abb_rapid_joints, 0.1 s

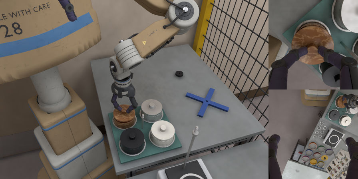R joints 150 -5 -100 83 -84 61 86, 282 -35 573, 0 0 -100, 0 100 0, 126, tips 0 -74 146, 0 74 147. L joints 66 27 -117 121 -67 -38 35, 192 209 91, 0 0 -100, 84 54 0, 17, tips 0 16 145, 0 -17 146. Torso joints 670. Base. Camera 660 -111 740, -57 45 -69, 63 78 -1
T_ROB_R: MoveAbsJ [149.8,-5.3,-99.8,82.6,-84.0,60.8,85.7], vmax, fine, tool0;
T_ROB_R: g_MoveTo 126.1;
T_ROB_R: Set_thumb [0.0,-74.4,146.1];
T_ROB_R: Set_index [0.0,73.6,146.7];
T_ROB_L: MoveAbsJ [66.2,26.6,-117.2,121.2,-67.2,-37.6,35.0], vmax, fine, tool0;
T_ROB_L: g_MoveTo 16.8;
T_ROB_L: Set_thumb [0.0,16.2,145.4];
T_ROB_L: Set_index [0.0,-17.2,146.1];
Set_torso [669.6];
Set_base [0.0,0.0,0.0];

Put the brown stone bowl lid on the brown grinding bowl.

T_ROB_L: MoveAbsJ [65.6,26.8,-117.3,120.4,-66.4,-38.0,33.7], vmax, fine, tool0;
T_ROB_L: g_MoveTo 1.9;
T_ROB_L: Set_thumb [0.0,0.8,138.1];
T_ROB_L: Set_index [0.0,6.6,134.7];
